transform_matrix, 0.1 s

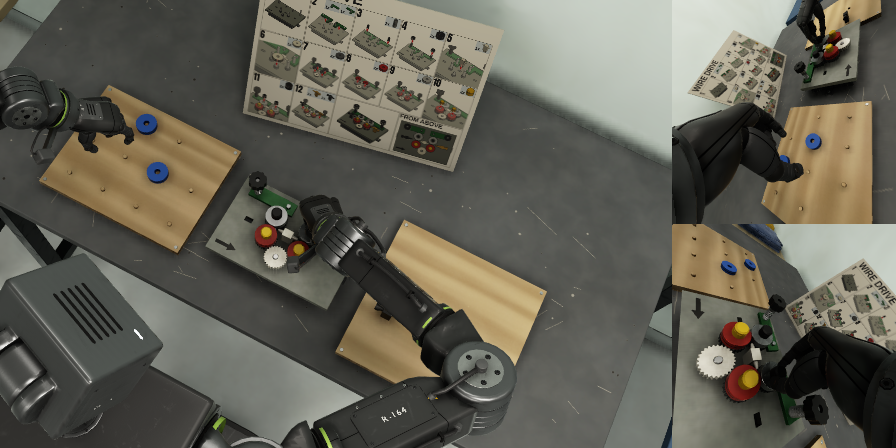R 500 -77 83, 1 2 -100, 71 71 2, 6, tips 13 26 104, 13 52 105, 6 38 53, -9 35 48, -18 35 43. L 449 277 147, 0 0 -100, -71 70 0, 28, tips 12 -12 104, 12 -67 105, 5 -37 62, -8 -34 55, -18 -33 50. Base. Camera 34 -251 1396, 35 10 -93, 46 -89 8
right matrix: -0.709 0.705 0.011 0.500 0.705 0.708 0.021 -0.077 0.007 0.022 -1.000 0.083; gripper: 0.006; thumb: 0.013 0.026 0.104; index: 0.013 0.052 0.105; middle: 0.006 0.038 0.053; ring: -0.009 0.035 0.048; little: -0.018 0.035 0.043
left matrix: -0.703 -0.711 -0.002 0.449 -0.711 0.703 -0.004 0.277 0.004 -0.002 -1.000 0.147; gripper: 0.028; thumb: 0.012 -0.012 0.104; index: 0.012 -0.067 0.105; middle: 0.005 -0.037 0.062; ring: -0.008 -0.034 0.055; little: -0.018 -0.033 0.050
base: 0.000 0.000 0.000

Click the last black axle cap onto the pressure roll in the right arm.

right matrix: -0.709 0.705 0.012 0.500 0.705 0.709 0.021 -0.077 0.006 0.023 -1.000 0.086; gripper: 0.000; thumb: 0.013 0.036 0.101; index: 0.015 0.041 0.102; ring: -0.009 0.035 0.047
left matrix: -0.703 -0.711 -0.001 0.449 -0.711 0.703 -0.003 0.277 0.003 -0.002 -1.000 0.147; thumb: 0.012 -0.011 0.104; index: 0.013 -0.067 0.105; little: -0.017 -0.033 0.049
